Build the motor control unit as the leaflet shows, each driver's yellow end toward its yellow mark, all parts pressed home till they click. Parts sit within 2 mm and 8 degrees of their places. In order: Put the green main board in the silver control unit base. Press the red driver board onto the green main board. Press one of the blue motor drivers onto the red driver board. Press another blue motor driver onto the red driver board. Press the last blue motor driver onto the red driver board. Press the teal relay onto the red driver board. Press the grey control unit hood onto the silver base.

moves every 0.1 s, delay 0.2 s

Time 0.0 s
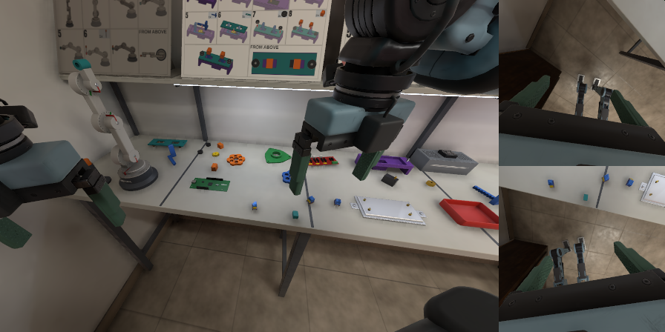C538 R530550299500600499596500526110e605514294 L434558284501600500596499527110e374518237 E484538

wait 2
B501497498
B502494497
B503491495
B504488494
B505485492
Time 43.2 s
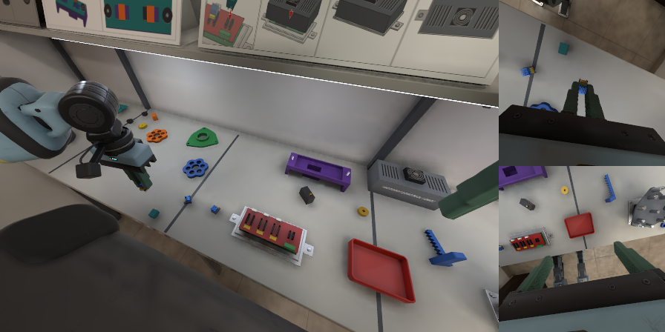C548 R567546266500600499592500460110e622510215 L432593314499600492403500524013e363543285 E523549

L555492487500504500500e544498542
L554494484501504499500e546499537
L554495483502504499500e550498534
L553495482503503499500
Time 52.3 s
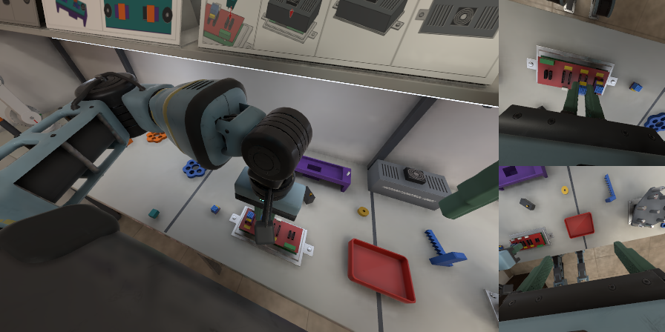C548 R567546266500600499592500460110e622510215 L507591289499600499408500540013e438542324 E523549

L499504500
L499507499
L500506499
L500504500
L500505500
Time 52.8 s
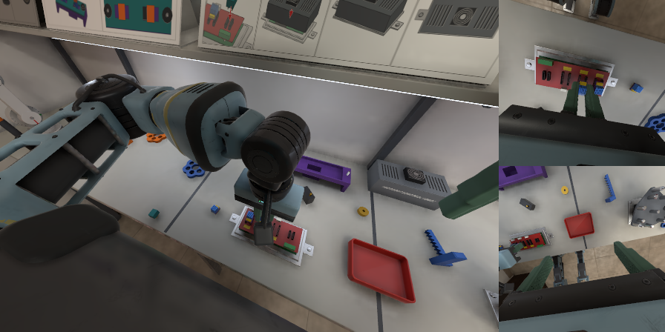C548 R567546266500600499592500460110e622510215 L506593289499600499408500540013e438543324 E523549

L500506500
L500506500
L500507500
L500510500
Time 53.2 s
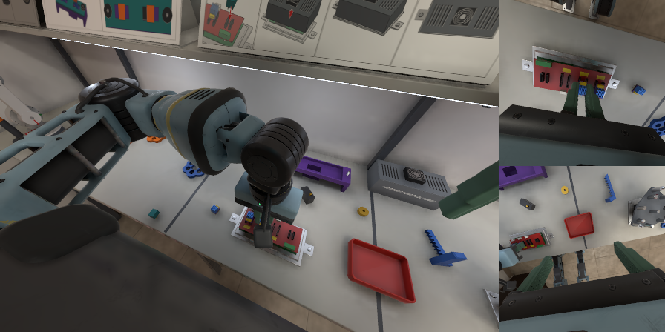C548 R567546266500600499592500460110e622510215 L506595289499600499408500540013e438545324 E523549

L500513500
hold
hold
L500505500
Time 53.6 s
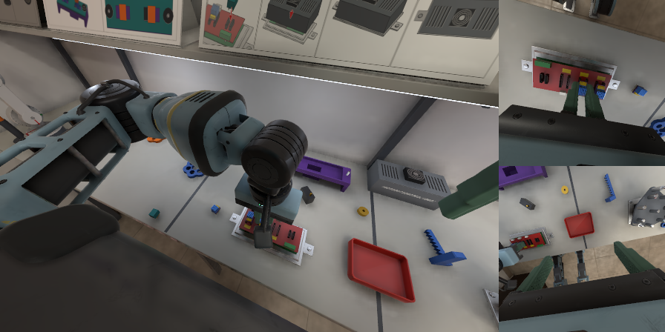C548 R567546266500600499592500460110e623511215 L507595290500600500408500540013e438545324 E523549

L500499500500500500500
L500498500
hold
hold
hold
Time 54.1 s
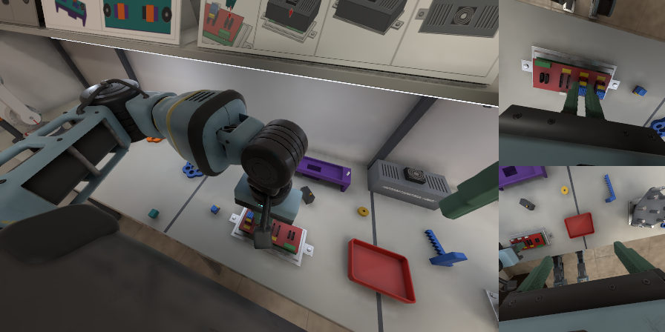C548 R567546266500600499592500460110e622510215 L506595289499600499408500540013e437545323 E523549

L500499500500500500510
L500499500500500500508
L500500500
hold
